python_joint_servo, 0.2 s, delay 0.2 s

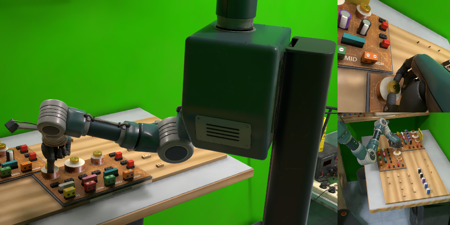R joints 28 12 -34 91 -13 -107 83, 560 -137 41, 0 0 -100, 50 -86 0, 10, tips 18 29 107, 17 64 108, 6 44 66, -10 40 59, -21 40 54. Torso joints 786. Base. Camera -150 931 705, 31 -88 -36, -94 -35 4
arm.servo_j([0.491, 0.209, -0.594, 1.583, -0.229, -1.862, 1.453])
arm.gripper.move(0.010)
arm.move_thumb(0.018, 0.029, 0.107)
arm.move_index(0.017, 0.064, 0.108)
arm.move_middle(0.006, 0.044, 0.066)
arm.move_ring(-0.010, 0.040, 0.059)
arm.move_little(-0.021, 0.040, 0.054)
torso.move(0.786)
base.move(0.000, 0.000, 0.000)

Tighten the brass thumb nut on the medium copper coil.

arm.servo_j([0.498, 0.194, -0.591, 1.569, -0.244, -1.881, 1.475])
arm.gripper.move(0.011)
arm.move_thumb(0.018, 0.027, 0.107)
arm.move_index(0.017, 0.065, 0.108)
arm.move_middle(0.006, 0.044, 0.067)
arm.move_ring(-0.010, 0.040, 0.060)
